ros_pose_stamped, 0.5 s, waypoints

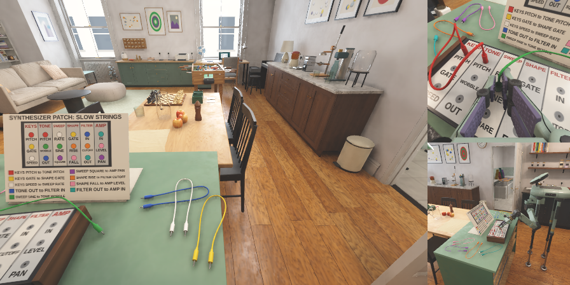R 475 579 91, 66 40 -63, 51 -86 0, 10. Base. Head -1 31. Camera 246 -2 489, 86 -2 -52, -2 -100 0
pose: {position: {x: 0.4751, y: 0.5788, z: 0.0914}, orientation: {x: -0.871, y: -0.240, z: -0.412, w: 0.115}}
gripper: {position: 0.0101}
base: {forward: 0.0000, left: 0.0000, turn_left: 0.000}
head: {pan: -0.023, tilt: 0.541}

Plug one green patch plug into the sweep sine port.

gripper: {position: 0.0243}
base: {forward: 0.0000, left: 0.0002, turn_left: 0.000}
